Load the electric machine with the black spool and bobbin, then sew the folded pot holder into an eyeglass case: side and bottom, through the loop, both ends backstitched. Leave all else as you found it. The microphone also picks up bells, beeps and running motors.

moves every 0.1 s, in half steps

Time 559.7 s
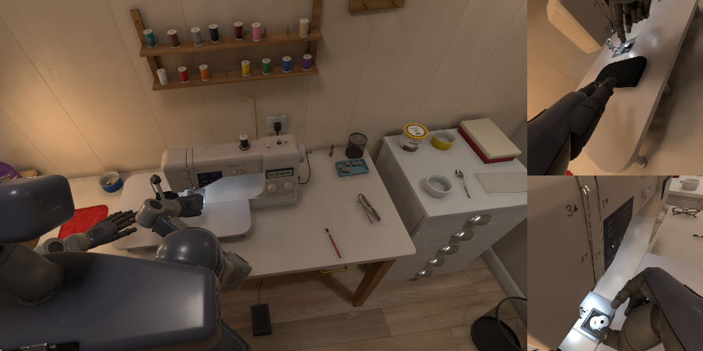C550 R424722406479582554595506529016t515525624i515569625m507543574r490541563l478540557e468716337 L366728369505598519447519417030t556396574i527356597m504346602r482355597l461377585e373717276

R495508511500502498500r500499503l501499503
R497508510
R499508508
R500508504
R500508502
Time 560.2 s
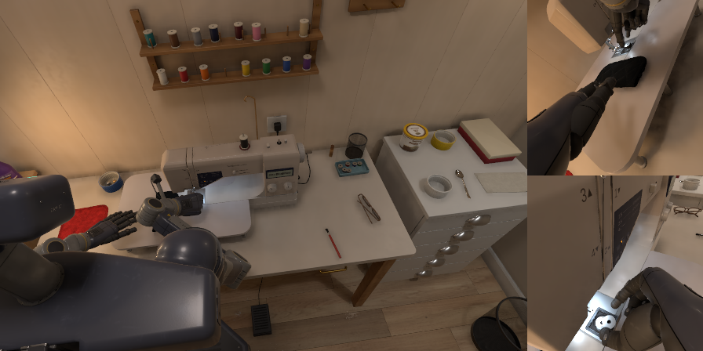C550 R424724409480582554596505528017t515524625i515569626m507543574r490540566l479539559e468716338 L366728369505598519447519417030t556396574i527356597m504346602r482355597l461377585e373717276

R500510502
hold
hold
hold
R500500500
R500504500500500498500
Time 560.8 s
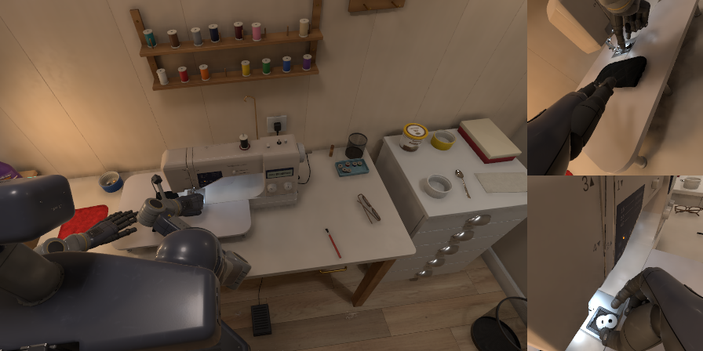C550 R424726409480582554596505528017t515524625i515569626m507543574r490540566l479539560e468716337 L366728369505598519447519417030t556396574i527356597m504346602r482355597l461377585e373717276

R500506500
R498506500500500496500
R498508502
R498508500502498498500
R498506500502498498500
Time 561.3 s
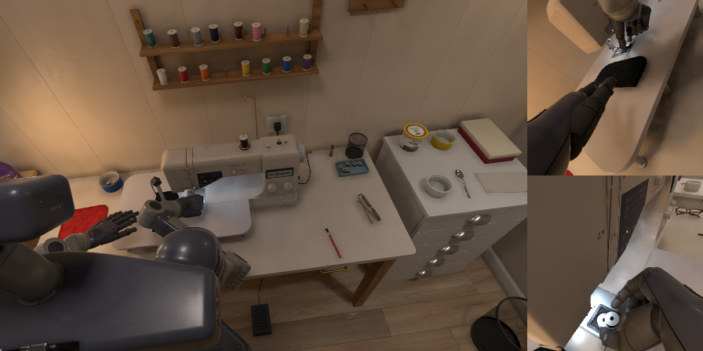C550 R423728410482582554596502529017t515524625i515569626m507543574r490540566l479539560e467716337 L366728369505598519447519417030t556396574i527356597m504346602r482355597l461377585e373717276

R500504500500500498500
R500502498
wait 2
R500502496
R499500494
hold
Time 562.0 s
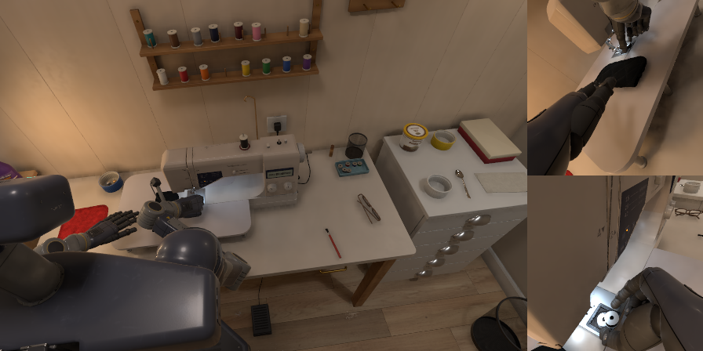C550 R423729410483582554596501529017t515525625i515568625m507543574r490540566l479539560e467716337 L366728369505598519447519417030t556396574i527356597m504346602r482355597l461377585e373717276

hold
hold
Rt500506500i500495500
hold
Rt500505500i500494500
Rt500505500i501494500
